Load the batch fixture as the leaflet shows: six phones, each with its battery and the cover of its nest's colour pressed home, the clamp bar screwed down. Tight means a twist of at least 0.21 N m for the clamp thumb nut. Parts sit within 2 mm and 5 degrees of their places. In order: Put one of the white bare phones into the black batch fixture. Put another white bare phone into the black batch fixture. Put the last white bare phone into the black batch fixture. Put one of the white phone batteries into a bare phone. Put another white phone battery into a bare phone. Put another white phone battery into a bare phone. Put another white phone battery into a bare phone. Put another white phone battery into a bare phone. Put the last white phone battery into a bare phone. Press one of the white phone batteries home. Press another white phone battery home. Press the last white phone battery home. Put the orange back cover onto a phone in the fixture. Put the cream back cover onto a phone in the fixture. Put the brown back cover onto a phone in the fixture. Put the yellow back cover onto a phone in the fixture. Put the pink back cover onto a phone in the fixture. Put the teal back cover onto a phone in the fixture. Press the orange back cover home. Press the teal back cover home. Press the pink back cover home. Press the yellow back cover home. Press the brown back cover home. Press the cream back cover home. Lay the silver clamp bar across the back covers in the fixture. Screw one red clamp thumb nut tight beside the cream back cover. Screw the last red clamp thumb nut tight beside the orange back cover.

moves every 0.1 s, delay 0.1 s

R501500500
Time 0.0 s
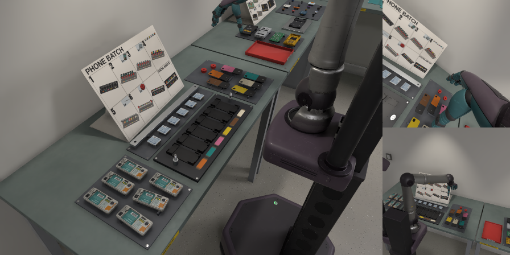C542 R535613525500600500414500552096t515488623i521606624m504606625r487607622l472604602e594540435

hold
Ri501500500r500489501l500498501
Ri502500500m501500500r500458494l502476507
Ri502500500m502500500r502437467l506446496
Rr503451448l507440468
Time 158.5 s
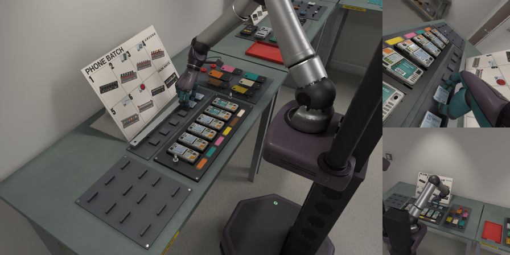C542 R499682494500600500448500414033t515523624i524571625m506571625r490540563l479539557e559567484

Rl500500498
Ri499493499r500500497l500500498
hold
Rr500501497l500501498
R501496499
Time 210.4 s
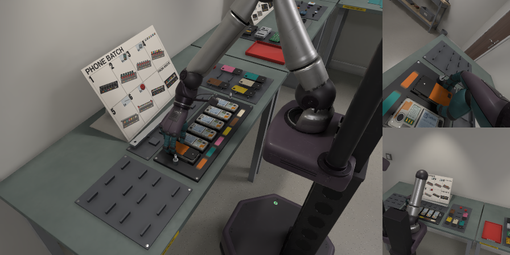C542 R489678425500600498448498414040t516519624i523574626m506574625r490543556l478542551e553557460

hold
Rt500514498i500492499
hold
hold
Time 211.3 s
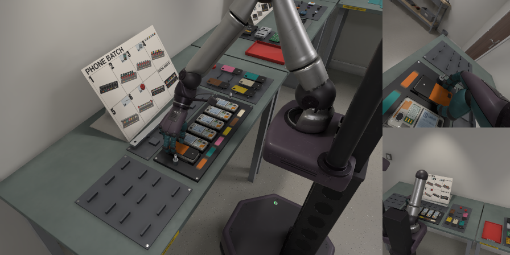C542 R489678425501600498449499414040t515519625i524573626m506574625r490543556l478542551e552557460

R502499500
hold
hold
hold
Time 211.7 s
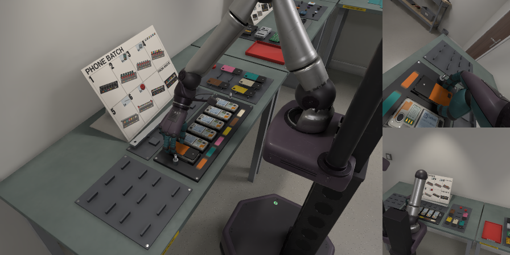C542 R489678425502600499449500414040t515519625i524573626m506574625r490543556l478542551e552557459

hold
R501499500499501500500
hold
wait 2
Rt502514497m499493498
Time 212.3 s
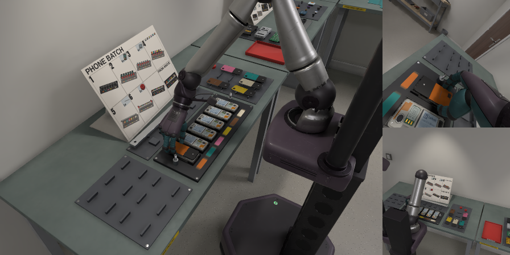C542 R489678425502600498448499415040t515519625i524573626m506574625r490543556l478542551e552557460

hold
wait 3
R501500500
hold
R501501501499501500500
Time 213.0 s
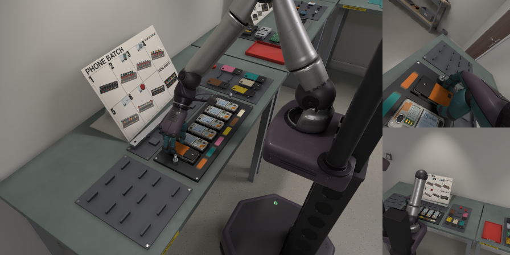C542 R489678425502600498448499415040t516519624i524574626m506574625r490543556l478542551e552557460

hold
R501501501499500499500
R501500500
hold
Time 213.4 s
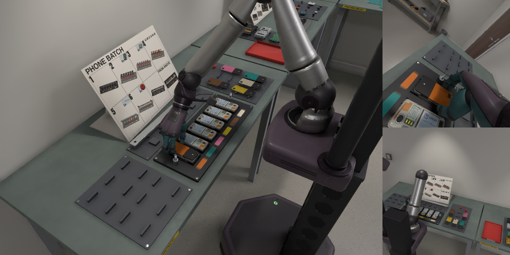C542 R489679425502600497447499415040t516518624i524574626m506574625r490543556l478542551e552557460

R501500500500500500500
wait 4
R501500500t500514498i499492498m501495499
hold
hold
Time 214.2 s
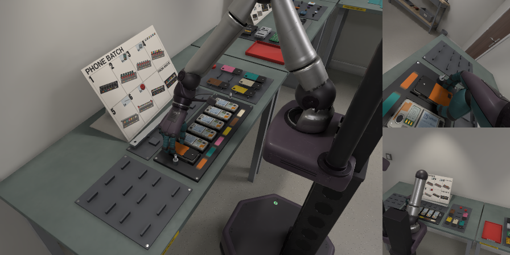C542 R489679425502600497448499415040t516518624i524573626m506573624r490543556l478542551e551558460

hold
hold
R501499499500499500500
hold
hold
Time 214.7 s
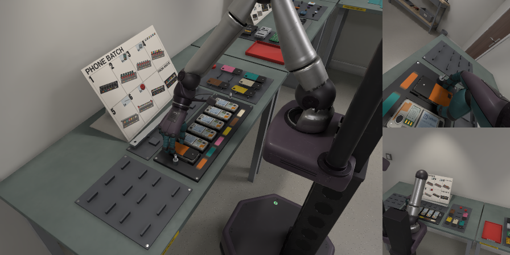C542 R488679425502600497448499415040t515518624i524573625m507573624r490543556l478542551e551558460

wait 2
R501500500
hold
Rt502515498i499493499
R502500500
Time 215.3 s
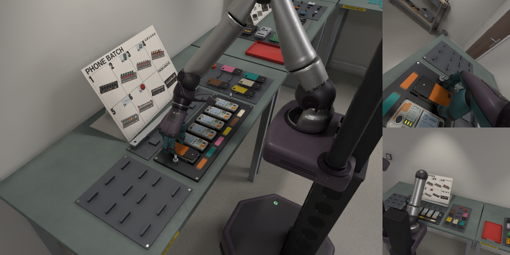C542 R488679425503600497448499414040t515518624i524573625m507574625r490543556l478542551e551558460

hold
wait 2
R501499501
hold
hold
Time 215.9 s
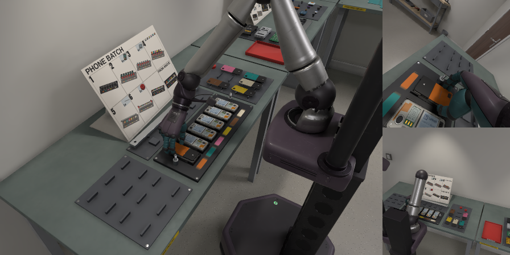C542 R489679425503600497448499414040t516518625i524573625m507574625r490543556l478542551e551558460

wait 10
Rt501507499i499496499m500497499
Rt500499500i500499500m500499500
Rt500498500i500502500m500502500
Rt500496500i500504500m500504500
Ri500504500m500504500
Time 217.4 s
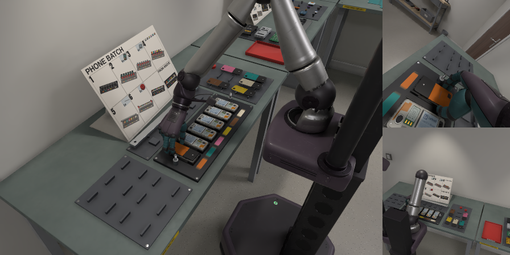C542 R489679425503600497448499414044t516516625i524575626m507575625r490543556l478542551e551558460

Rt500498500i500503500m500502500r500499501l500499501
Rt499500500r500500503l501497503
Rt499501500r500498506l501497504
Rr500499503l501499505
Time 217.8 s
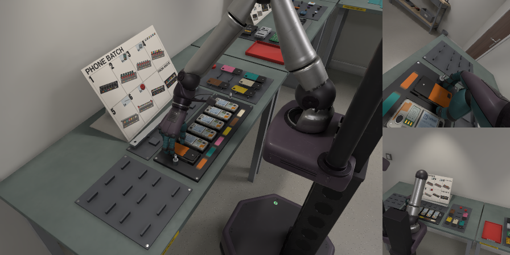C542 R489679425503600497448499414049t515514625i524578626m507578625r490543558l478540553e551558460

Rr500497504l500500503
Rr500498504l501499503
Rl500500502
hold
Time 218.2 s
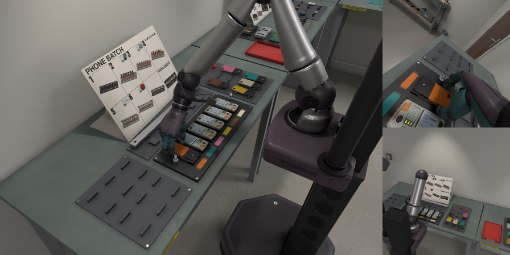C542 R489679425503600497448499414049t515515625i524578625m507578625r490539564l479539557e551558460

Rr500501501l500500501
Rr500501501l500500502
R502495500r500501501
R502490500
R502482500
R502477501
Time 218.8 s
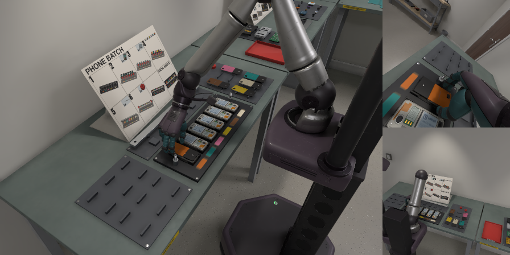C542 R489677425503600497448499415049t515515625i524578625m507578625r490540566l478539560e552557460

R504474506
R507475511
R513481519
R519488525t500499500i500502500m499502501
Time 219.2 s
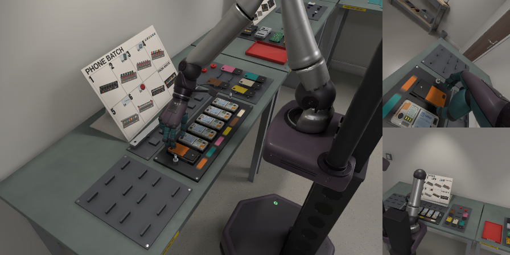C542 R490669427502600497448499414049t515515625i524578626m507578625r490540566l478539560e557553457

R525495533e518492503
R530498540i500501500m500502500
R533499544
R535499547
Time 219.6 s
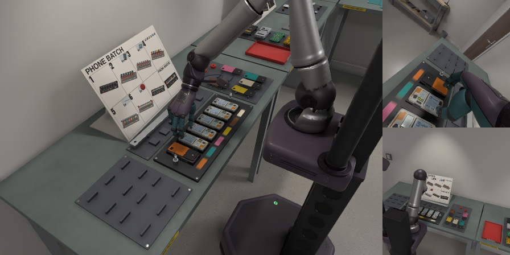C542 R497668438502600497448498415051t515514625i524580625m506580625r490540566l478539560e564550457

R536499549
R537499550501500500500
R536500549
R536500549
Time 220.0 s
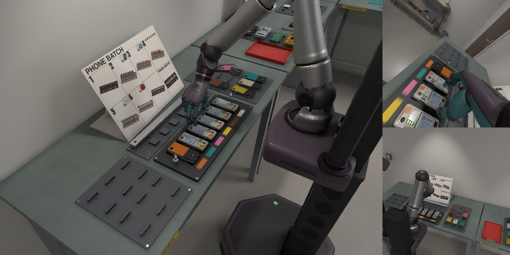C542 R509667454502600497448499415051t515514625i524580625m507580625r490540566l478539560e570549460

R535501549
R536501551501500500500
R538500550
R539499550501500501500
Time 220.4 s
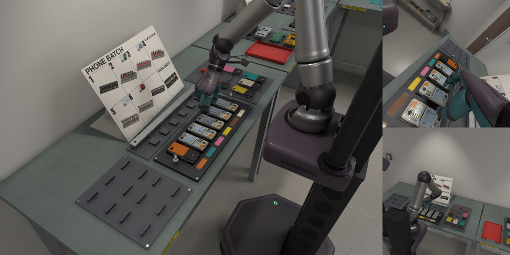C542 R520668470502600498448499415051t515514625i524580625m507580625r490540566l478539560e575548464

R539498550e508503512
R537499551
R535500552
R534500552
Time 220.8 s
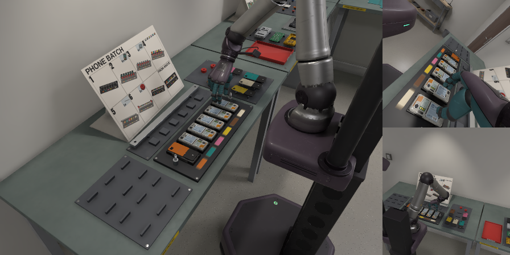C542 R532667487500600498448499415051t515514625i524580625m507580625r490540566l478539560e579549468

R534500552501499500500
R534499552
R534500551
R535501550501500500500
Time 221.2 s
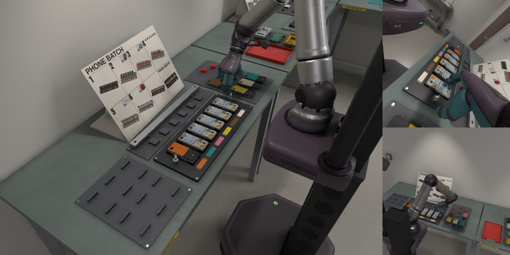C542 R543667504500600499449499414051t515514625i524580625m507580625r490540566l478539560e581552475

R536502549
R535501548
R534500545501500500500
R532500541
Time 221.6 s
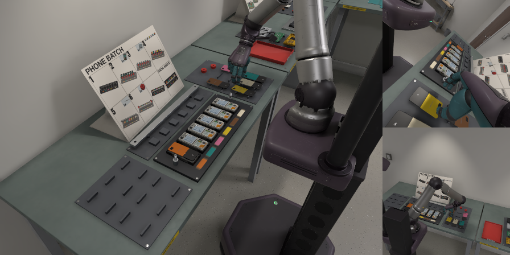C542 R554668521500600499449499414051t515514625i524580625m507580625r490540566l478539560e584557483

R528502535
R523505528e504515517
R516510520
R512516513
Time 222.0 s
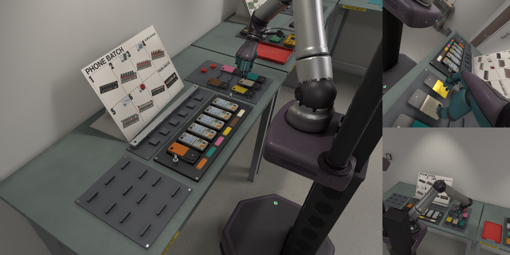C542 R563669532500600500449499414051t515514625i524580625m507580625r490540566l478539560e587562490

R507521506
R505523501
R502521498
R501516498
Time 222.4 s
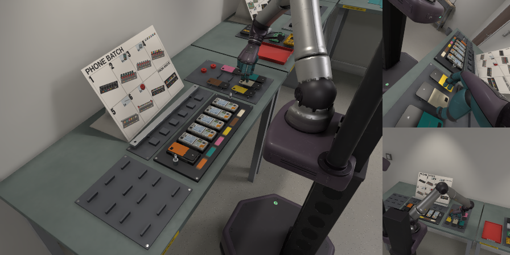C542 R566676535500600500449500414051t515514625i524580625m507580625r490540566l478539560e587567495

R501509498
R501504499
hold
hold
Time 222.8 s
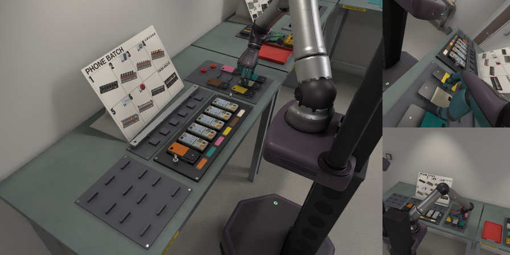C542 R566679535500600500449500414051t515514625i524580625m507580625r490540566l478539560e587568496

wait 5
R500499497
hold
hold
hold
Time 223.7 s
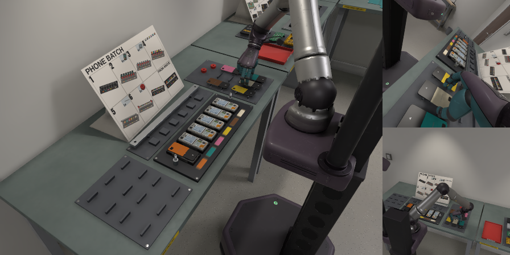C542 R566679534500600500449500414051t515514625i524580625m507580625r490540566l478539560e587568496

hold
R500502499
R500504498
R499506498
R499506498
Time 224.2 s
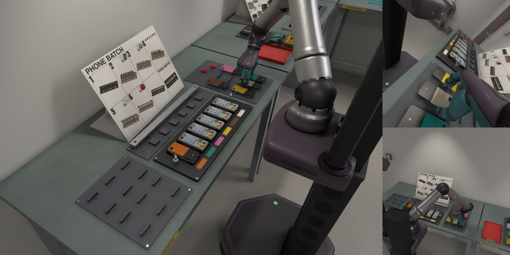C542 R565680534500600500449500414051t515514625i524580625m507580625r490540566l478539560e587569497

R500506498
R500505499
R501503499
hold
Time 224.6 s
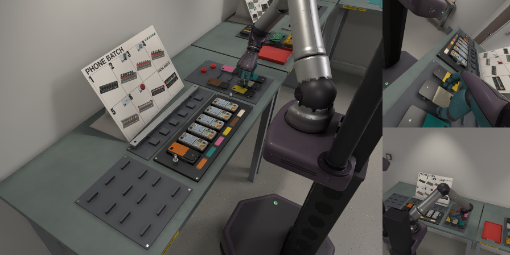C542 R565682534500600500449500414051t515514625i524580625m507580625r490540566l478539560e587570498

hold
hold
hold
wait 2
Rt500505500i500495500m500495500
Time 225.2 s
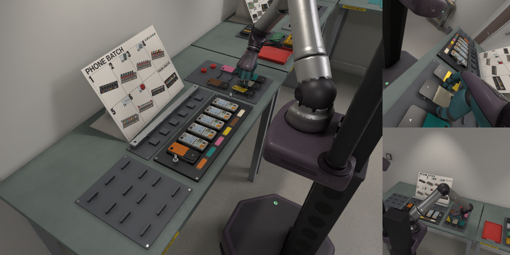C542 R565682534500600500449500414051t515514625i524580625m507580625r490540566l478539560e587570498

hold
Rt500505500i500495500m500495500
Rt500505500i500494500m500495500
Rt500501500i500499500m499500500
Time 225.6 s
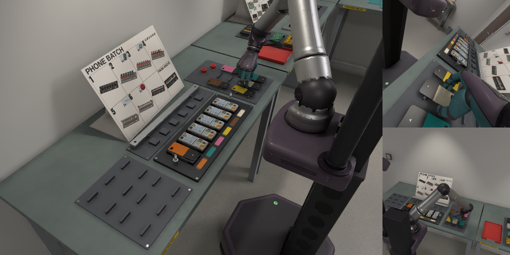C542 R565682534500600500449500414043t515518625i524575626m507576625r490540566l478539560e587570498

Rt500506498i499498499m500498499r500500499l501500499
Rt501512498i499496499m500496499r500500497l501500497
Rt501514498i499494499m500494499
Rt501513498i500493499r500500497l501500497
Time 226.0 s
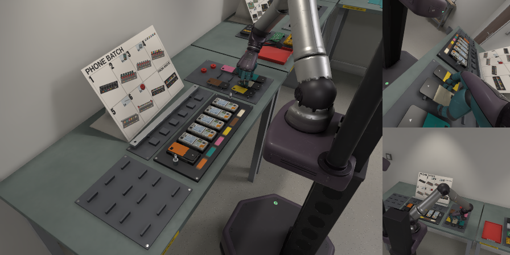C542 R565682534500600500449500414041t515519624i523575625m507575625r490540564l479539558e587570498

Ri500492499m500493498r500500497l501500497
hold
Rr500500497l500500498
hold
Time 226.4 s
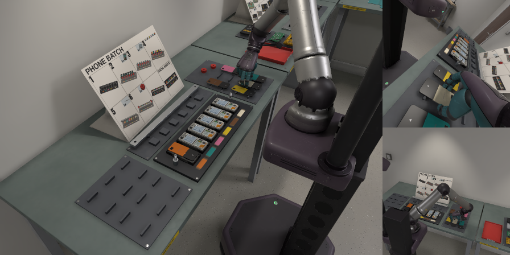C542 R565682534500600500449500414040t515519624i524574625m507575625r490540561l480539555e587570498

Ri499493499r500501497l500500498
hold
R500495498
R501491498r499501498l500501499
R501486499
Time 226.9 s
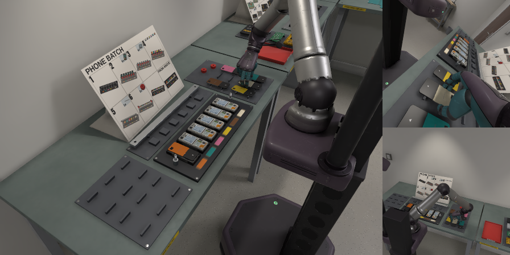C542 R565682534500600500449500414040t515519624i524574625m507575625r490541557l479539553e587570498

R501483500
R501477500r500502499l500501499
R500472498
R498471494
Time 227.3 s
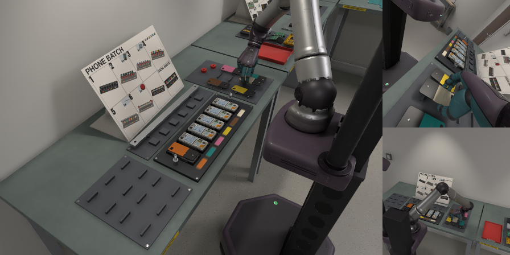C542 R565676534500600500449500414040t515519624i524574625m507575625r490543556l478541551e587567495

R494475489
R488482483
R482489477e492487483
R476495469
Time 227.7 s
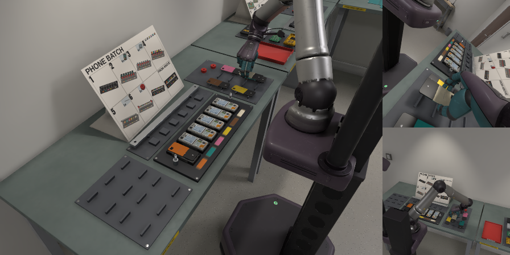C542 R563668530500600500449500414040t515519624i524574625m507575625r490543556l478541551e587562490

R470498462
R466500455
R464501450
R463500448
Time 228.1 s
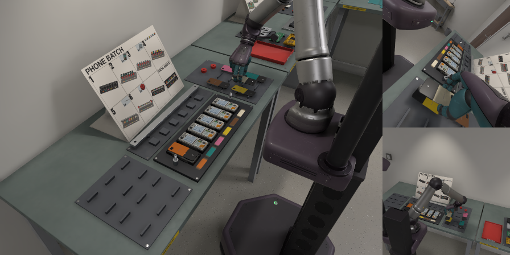C542 R553668518500600500449500414040t515519624i524574625m507575625r490543556l478541551e584558484

R463499449499500501500
R465498452
R468498457
R473500464
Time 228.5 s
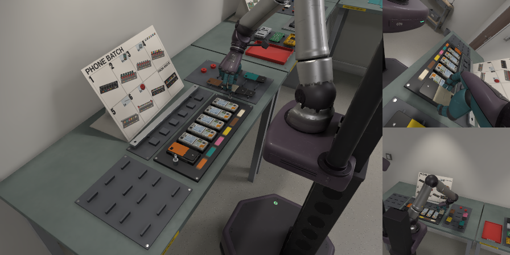C542 R541668502500600499449499414040t515519624i524574625m507575625r490543556l478541551e581553476

R478503471
R484508480
R490514487e490503503
R496518494
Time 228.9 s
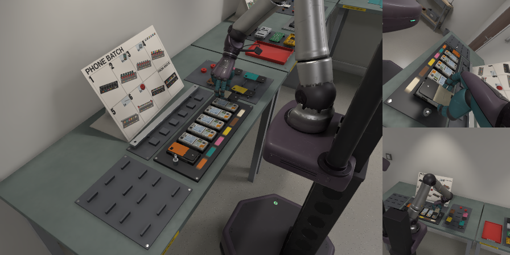C542 R533669493500600499449499414040t515519624i524574625m507575625r490543556l478541551e579552473

R500519498
R501518499
R502516499
R501511499
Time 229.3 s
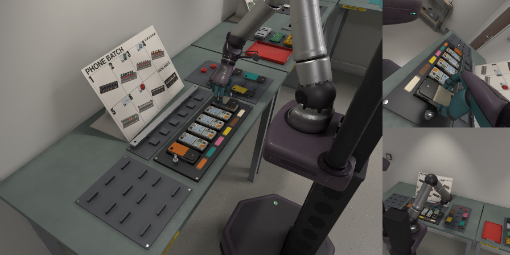C542 R533676492500600499449499414040t515519624i524574625m507575625r490543556l478541551e576554476

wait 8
R501500500
hold
hold
R501500500500501500500
R501500500499502499500
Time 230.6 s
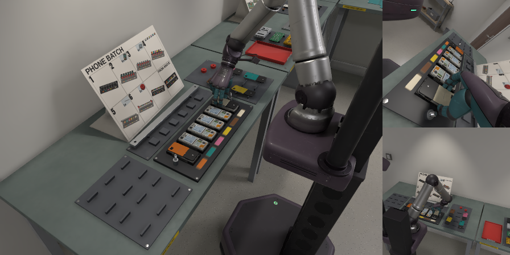C542 R533678492499600499449499414040t515519624i524574625m507575625r490543556l478541551e576556478

R501501499
R501501499
R501502499
R501502499
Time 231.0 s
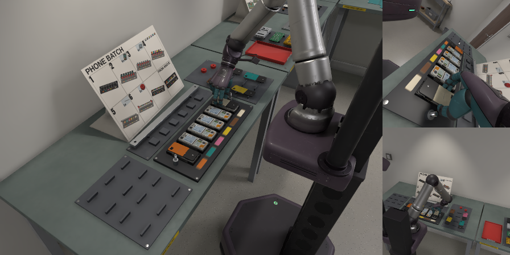C542 R533678492500600498447499415040t515519624i524574625m507575625r490543556l478541551e575556478

R500502500
R500502500
hold
hold
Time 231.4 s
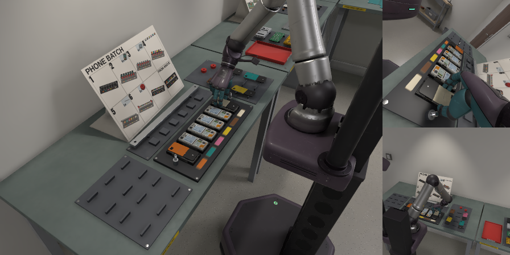C542 R533679492500600498447499415040t515519624i524574625m507575625r490543556l478541551e575556479

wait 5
Rt500507499i500496499m500497499
R501500499t499500500i500499500m500499500
Rt500498500i500502500m500502500
Rt500497500i500503500m500503500
Ri500503500m500503500
Rm500501500
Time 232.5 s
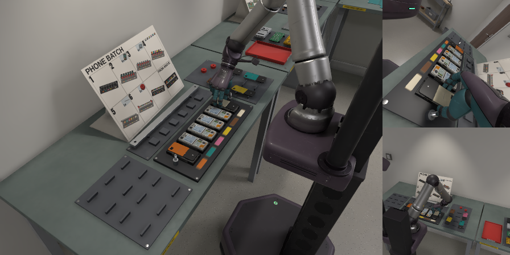C542 R533680492500600498447499415045t515517624i524576625m507577625r490543556l478541551e575556479

Rr500499502l501498502
Rr500498506l500498505
Rr500498504l500499504
Rr500499506
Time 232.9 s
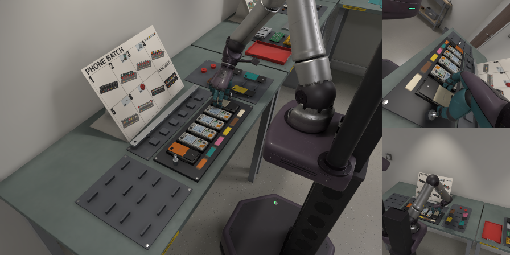C542 R533680492500600498447499415047t515515624i524578625m507578625r490541560l478539554e575556479

Rr500499505l500501503
hold
Rr500500502
Rr500500501l501500501
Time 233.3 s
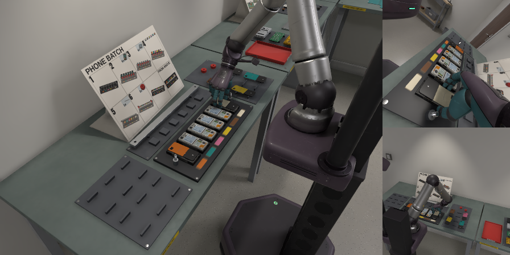C542 R533680492500600498447499415047t515515624i524578625m507578625r490540566l478540558e575556479

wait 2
R500496500l500499501
R500491500
R500483500
R501478500
R500475504
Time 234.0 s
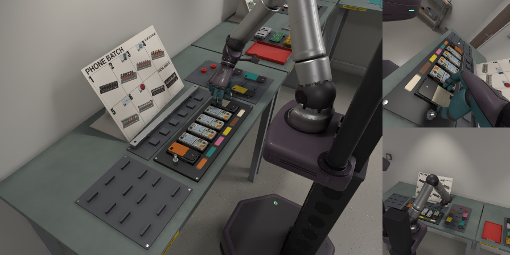C542 R533677492500600498447499415047t515515624i524578625m507578625r490540566l478539559e576555478

R500475510
R500481519
R500488528501500500500t500498500i500502500m499503500
R501494537
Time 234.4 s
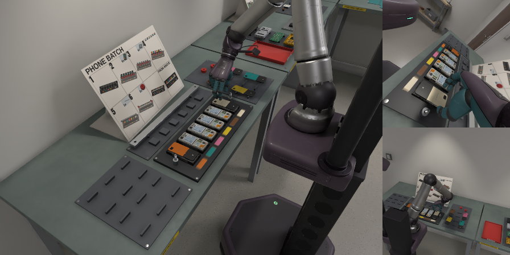C542 R532669495500600498447499415047t515515624i524578625m507578625r490540566l478539559e578553474

R502497544501499501500
R501499550
R500500554
R500500554
